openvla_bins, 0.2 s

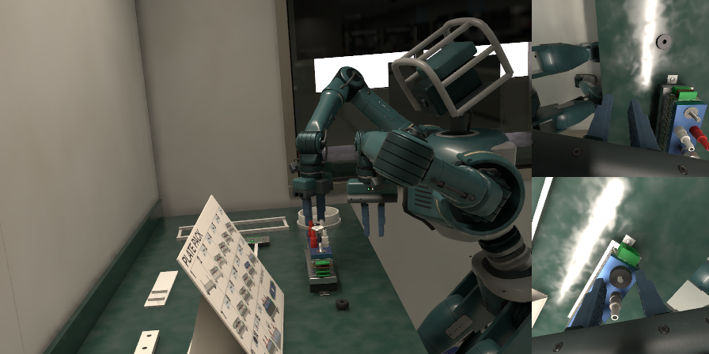R 132 114 1548, 8 97 21, 72 -20 67, 38. L 251 125 1340, 8 97 21, -97 2 26, 22. Base. Camera 1365, -8 -97 -21

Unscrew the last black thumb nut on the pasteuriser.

128 129 128 134 206 145 89 128 128 128 128 128 128 50 128 128 128
